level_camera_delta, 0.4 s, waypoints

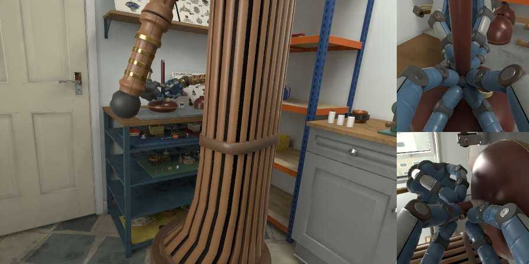R -204 143 1587, -40 26 -88, 76 63 -16, 14, tips 0 -17 179, 16 6 178, 0 17 179, -19 -7 179. L -230 151 1531, 40 29 87, 73 -68 -10, 10, tips 0 21 179, 21 -1 178, 4 -9 172, -9 5 172. Base. Camera 1123, 1 24 97, 100 -6 0

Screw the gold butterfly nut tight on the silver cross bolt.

R503493510517495505501t500499501i501508500m500500500r503499499 L497496491500500500517t500503500i505501500m496486506r486496506 B500500500
